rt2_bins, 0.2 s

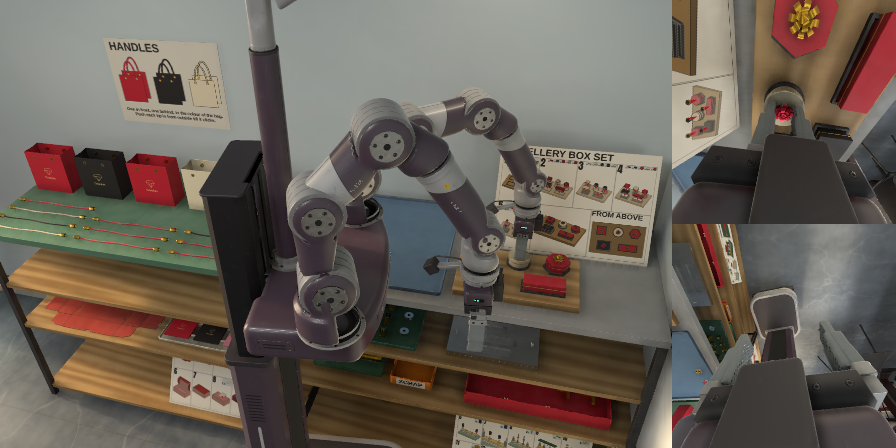R 329 -118 251, 0 0 -100, 0 -100 0, 94. L 479 383 67, 0 0 -100, -15 -99 0, 25. Base. Camera 245 -1033 1122, -15 81 -57, 99 15 -6

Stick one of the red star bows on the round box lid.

0 128 128 128 128 128 128 0 128 128 126 128 128 128 194 128 128 128
